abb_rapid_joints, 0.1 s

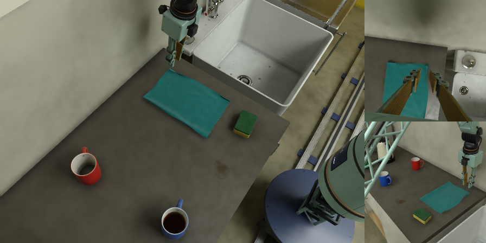R joints -7 43 97 -2 34 10, 875 97 100, 11 0 -99, -3 -100 0, 32. Torso joints 160. Base. Camera 432 779 971, 24 -45 -86, -82 -57 6
MoveAbsJ [-6.9,43.4,96.8,-1.8,33.7,10.0], vmax, fine, tool0;
g_MoveTo 32.0;
Set_torso [159.9];
Set_base [0.0,0.0,0.0];

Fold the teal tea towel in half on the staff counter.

MoveAbsJ [-6.7,44.5,95.8,-1.1,34.8,9.1], vmax, fine, tool0;
g_MoveTo 28.0;
Set_base [0.0,-0.1,0.0];
